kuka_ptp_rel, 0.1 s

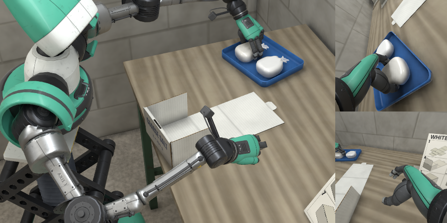R joints 62 53 -42 96 90 -60 23, 574 -151 161, -12 56 -82, 95 30 7, 70, tips 15 4 124, 24 89 125, 6 89 125, -10 41 66, -21 39 59. L joints 88 50 -89 28 130 -66 -91, 624 504 24, 15 11 -98, -58 81 0, 59, tips 15 -10 124, 24 -85 126, 6 -82 125, -10 -40 60, -21 -40 54. Torso joints 230. Base. Camera 532 -1233 1253, -10 74 -66, 99 9 -5

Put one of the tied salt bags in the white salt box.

R: PTP_REL {A1 -0.05, A2 0.09, A3 0.04, A4 0.09, A5 0.04, A6 0.03, A7 0.00}
R: GRIP(70.4)
L: PTP_REL {A1 0.87, A2 0.92, A3 -0.05, A4 1.50, A5 -0.68, A6 -0.23, A7 1.03}
L: GRIP(41.0)
L: SET_middle({middle_x 0.0, middle_y 0.9, middle_z 0.0})
L: SET_ring({ring_x 0.1, ring_y -0.5, ring_z -1.3})
L: SET_little({little_x -0.3, little_y 0.0, little_z -1.3})
